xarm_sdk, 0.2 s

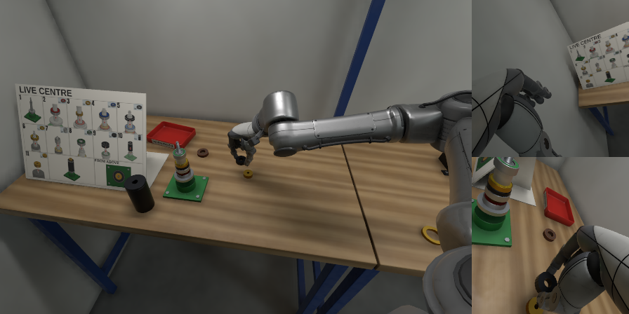R 621 -225 84, 0 -1 -100, 90 43 -1, 16, tips 15 28 134, 16 71 135, 7 48 69, -11 45 61. L 460 523 501, 0 0 -100, -100 0 0, 104, tips 9 10 133, 25 -112 135, 7 -113 135, -11 -113 131. Base. Head -20 41. Camera 133 -28 557, 70 -26 -66, -34 -94 0
right.set_servo_cartesian([621.3, -224.6, 83.8, -179.7, 0.5, 115.4])
right.set_gripper_position(129)
right.move_thumb(14.8, 27.7, 134.0)
right.move_index(16.4, 71.4, 134.9)
right.move_middle(7.4, 47.8, 68.6)
right.move_ring(-10.6, 45.1, 61.1)
left.set_servo_cartesian([459.8, 522.9, 500.8, 179.9, 0.0, -90.0])
left.set_gripper_position(850)
left.move_thumb(8.8, 9.9, 133.1)
left.move_index(24.9, -112.5, 134.8)
left.move_middle(6.5, -112.6, 135.3)
left.move_ring(-11.4, -113.2, 131.3)
base.move(0.0, 0.0, 0.0)
head.move(-20.1, 41.5)

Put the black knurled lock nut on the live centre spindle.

right.set_servo_cartesian([623.9, -199.0, 111.0, -179.7, -0.3, 138.9])
right.set_gripper_position(6)
right.move_thumb(15.8, 44.3, 129.8)
right.move_index(18.6, 56.3, 130.6)
right.move_middle(7.4, 48.5, 67.4)
right.move_ring(-10.6, 46.8, 60.3)
left.set_servo_cartesian([460.0, 522.9, 500.8, 179.8, -0.1, -90.0])
base.move(0.0, -0.1, 0.0)
